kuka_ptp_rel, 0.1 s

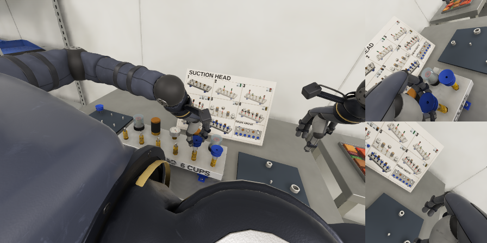R joints 123 89 -114 111 78 -65 26, 490 -442 207, 0 0 -100, 100 -2 0, 52, tips 15 13 124, 24 80 126, 6 80 126, -10 40 66, -21 39 60. L joints 88 7 -91 109 51 -78 75, 440 -134 141, 1 -2 -100, -86 51 -2, 30, tips 15 -24 124, 24 -69 125, 6 -69 125, -10 -43 56, -22 -42 51. Torso joints 705. Base. Camera 20 -189 489, 81 21 -55, 30 -95 8

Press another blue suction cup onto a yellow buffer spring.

R: PTP_REL {A1 0.01, A2 -0.03, A3 0.00, A4 0.03, A5 -0.02, A6 -0.03, A7 0.06}
L: PTP_REL {A1 -0.21, A2 -0.01, A3 -0.16, A4 -0.04, A5 -0.27, A6 0.11, A7 0.06}
L: GRIP(15.0)
